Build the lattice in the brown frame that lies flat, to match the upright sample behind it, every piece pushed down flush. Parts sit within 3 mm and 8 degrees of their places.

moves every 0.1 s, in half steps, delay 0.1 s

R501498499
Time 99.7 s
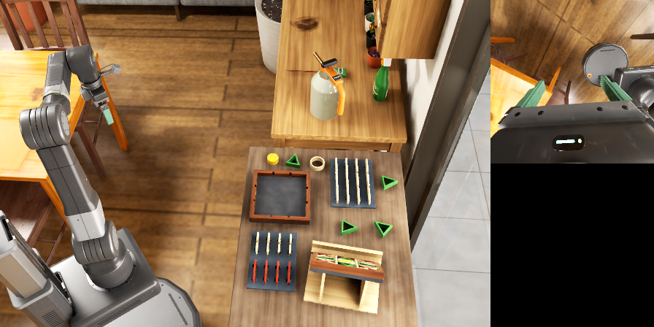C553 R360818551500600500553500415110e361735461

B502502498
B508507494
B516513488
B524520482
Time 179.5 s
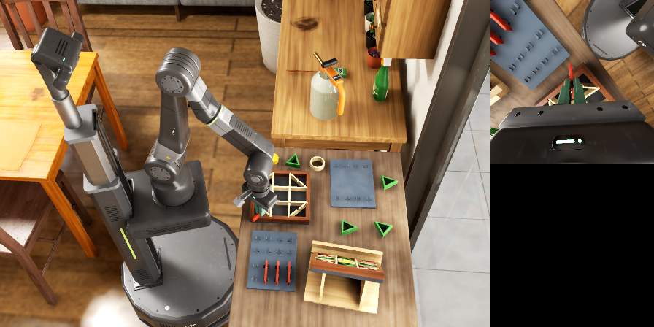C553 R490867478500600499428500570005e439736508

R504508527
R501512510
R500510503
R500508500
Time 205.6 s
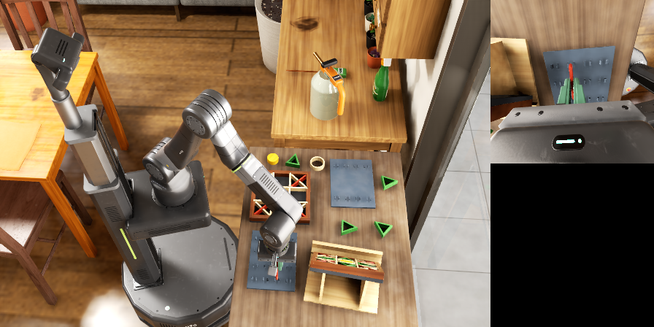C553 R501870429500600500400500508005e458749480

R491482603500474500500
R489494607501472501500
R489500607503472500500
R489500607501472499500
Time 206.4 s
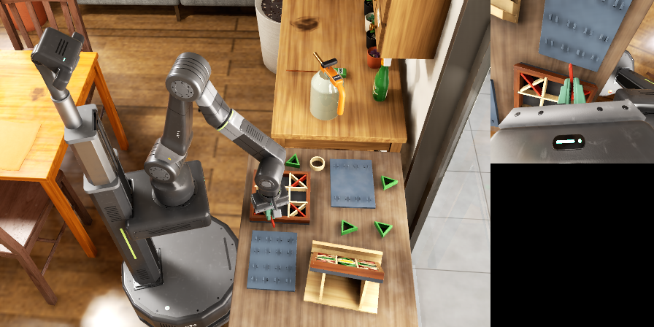C553 R497867474500600499405500467005e446739504

R489500610501472499500
R489502610501472499500
R491500609501472501500
R492500605501472501500
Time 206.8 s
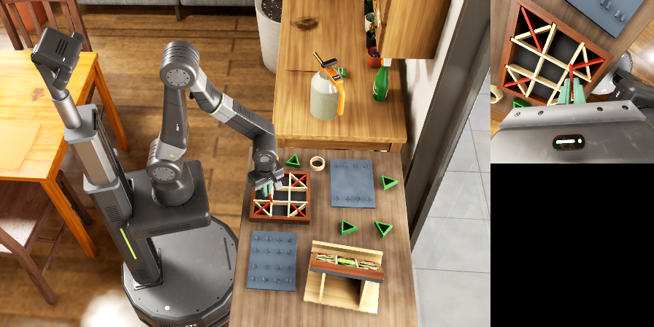C553 R495867501500600499416499446005e439736516

R493502588503478500500
R494506564501484499500
R498510532
R498512510
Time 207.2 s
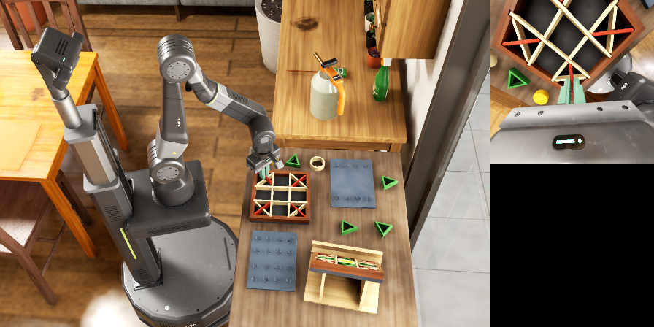C553 R493869515500600499423500436005e438736520

R499510499
R499506499
hold
hold
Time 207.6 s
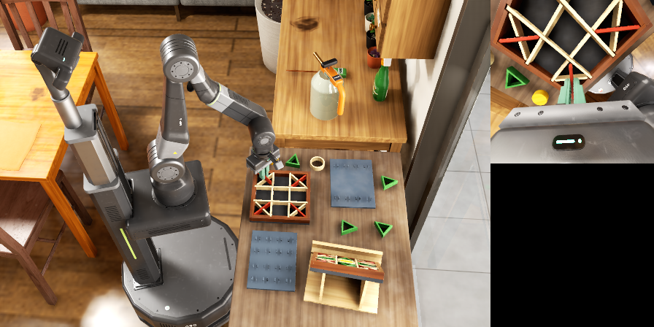C553 R493870515500600500423500436005e439736520

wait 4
R501502501
R501506501
R501510501
R500512500
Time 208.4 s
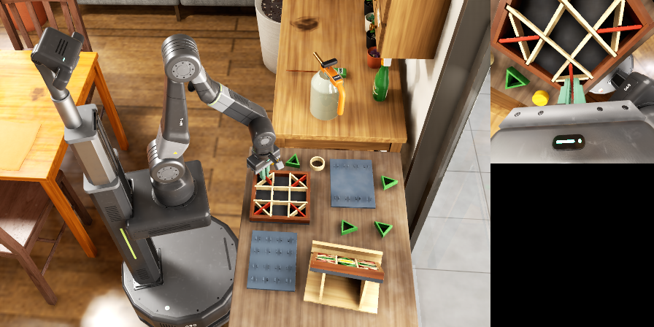C553 R494871515500600500423500436005e441737521

R499512499
R497512500
R499508501
hold
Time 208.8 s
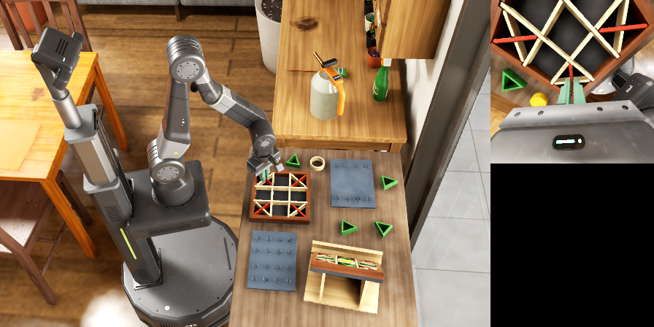C553 R494874515500600500423500436005e444738521

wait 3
R500500500500500500514
R500500500500500500510
hold
hold
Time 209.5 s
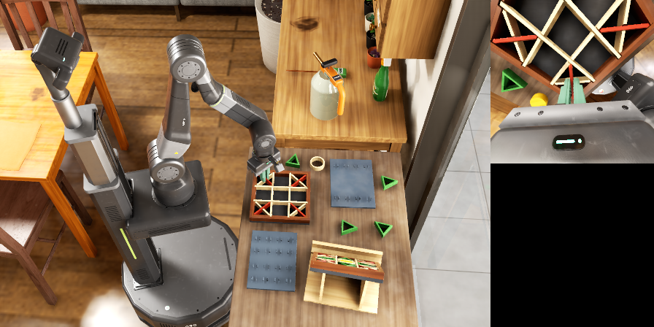C553 R494874515500600500423500436010e444738521

hold
hold
R499494499
R499482499
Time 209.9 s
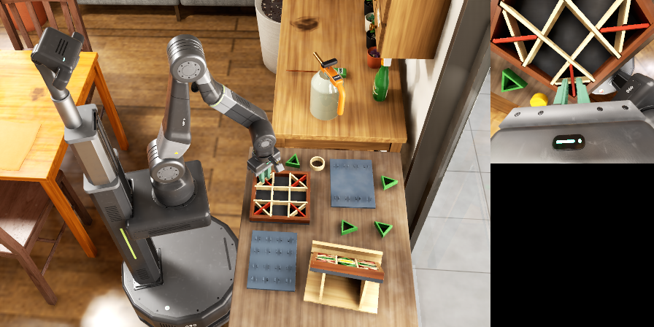C553 R494874515500600500423500436015e443738521

R497480500500500500485
R497488500
hold
hold
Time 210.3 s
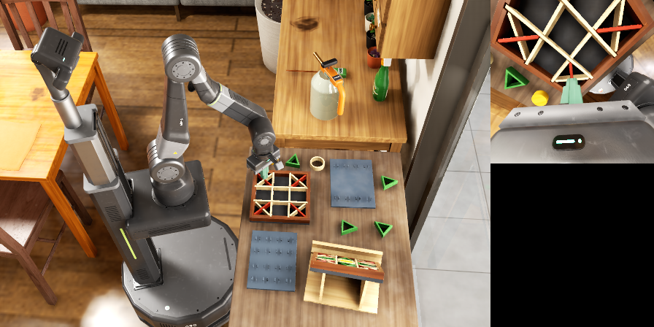C553 R493871515500600500423500436000e440737521

R500504500
R500512500
R500518500
R499518501
R499512501
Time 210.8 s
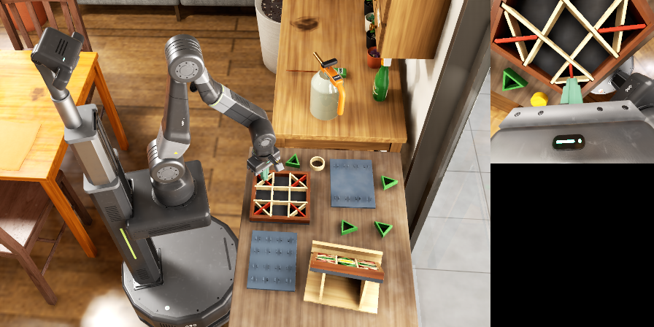C553 R494873515500600500423500436000e443737521

hold
hold
R506482506501494501500
R518464516501488501540
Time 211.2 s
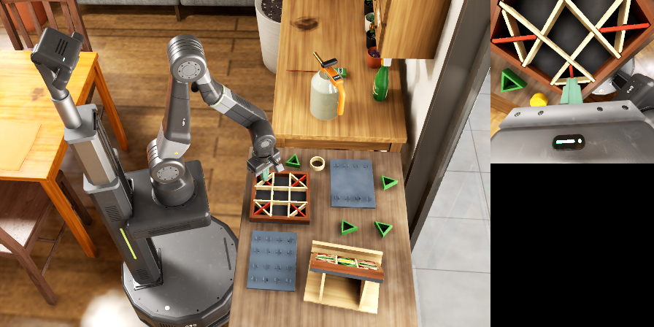C553 R494874515500600500423500436000e443737521

R535466530500478500540
R547480543500468500540
R553490549500466500540
R556496549500466500535
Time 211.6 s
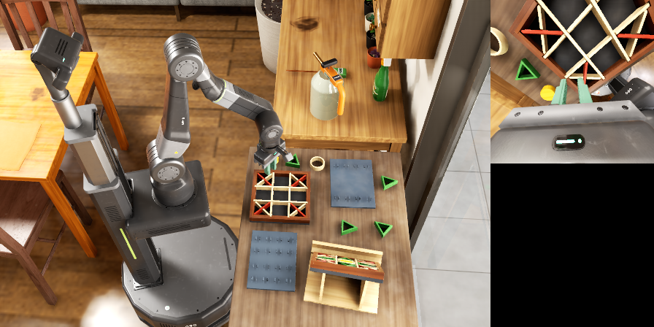C553 R500868521499600500434500425031e443738523

R556500549500464500500
R556502549501464499500
R551506548501466499500
R547512543501470499500
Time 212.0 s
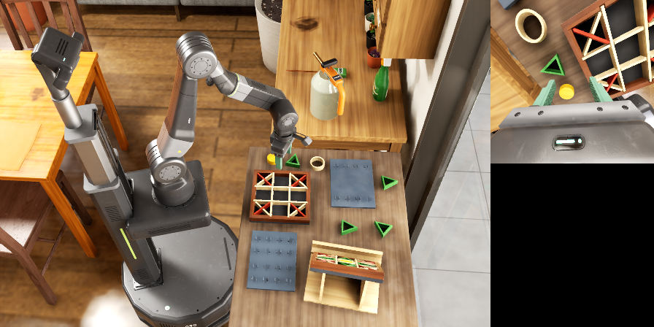C553 R513868532499600500457500410066e451741528

R533520532500480500500
R519522517500488500500
R507514507
hold
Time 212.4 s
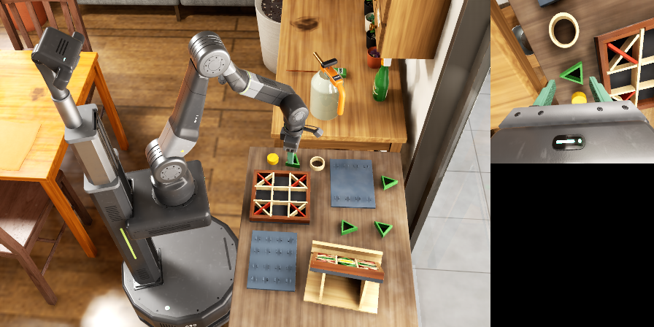C553 R521873539499600500473499404066e459745533

hold
hold
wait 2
R501512499
R503524497
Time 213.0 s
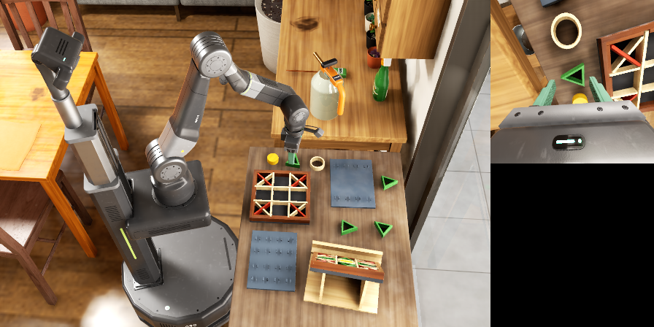C553 R521873539500600500472500404066e460746533

R502528496
R500524497500500500460
R499516499500500500460
R497510500500500500460
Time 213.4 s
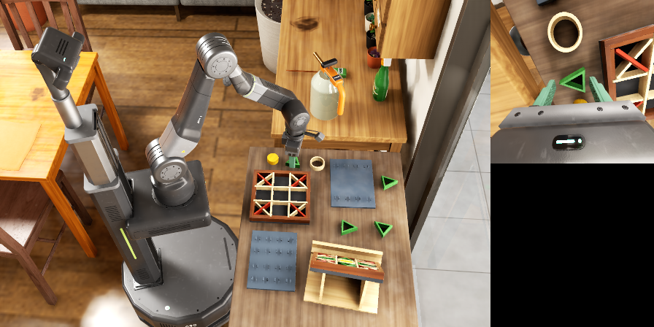C553 R521879539499600500472500404066e464748535

hold
R499500499501498499460
R499498499501500499490
R499498499500500500490
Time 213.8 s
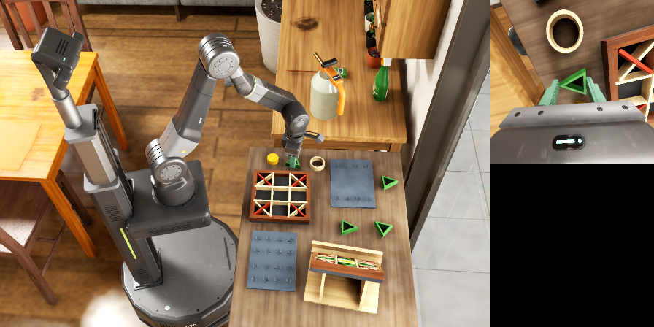C553 R521880539499600500473500404052e464748535

R499498499500500500490
hold
hold
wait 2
R499470496500504500500
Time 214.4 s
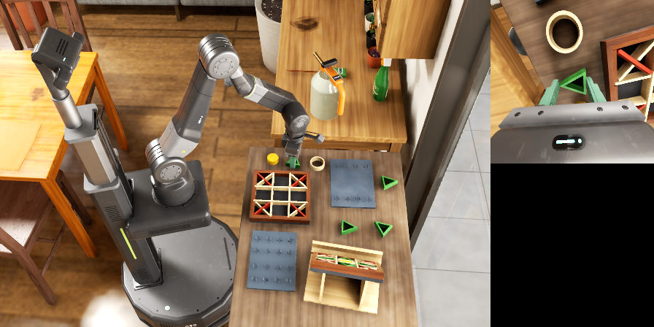C553 R521880539500600500473500404052e464748534

R499444490500508500500
R498442477500520500500
R498460466500532500500
R498476460500538500500
